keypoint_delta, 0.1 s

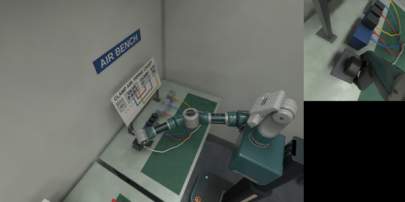R -136 1051 513, -31 92 -26, 50 39 78, 0, tips 13 36 104, 19 57 108, 7 45 63, -11 43 56, -22 42 51. Base. Camera 1081, -5 74 67, 100 7 0

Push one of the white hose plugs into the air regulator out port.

R498500504499500500499500500t507517490i504482488m500500500r500500500l501499501 B500500500
